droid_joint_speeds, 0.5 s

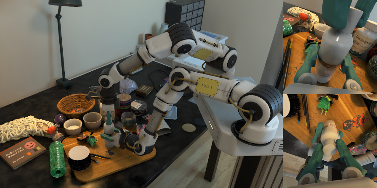R joints -36 58 -37 86 42 51 166, 527 -102 919, 0 0 -100, -2 -100 0, 25. L joints -49 87 -24 87 2 -75 -156, 531 -104 843, 74 -66 -15, -66 -75 0, 46. Torso joints 722. Camera 485 818 1598, -8 -85 -52, -100 8 4

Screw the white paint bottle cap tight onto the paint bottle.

[0.00, 0.00, 0.00, 0.00, 0.00, 0.00, -0.02, 0.31, 0.00, 0.00, 0.00, 0.01, 0.00, -0.01, 0.00, 0.01, 0.000]
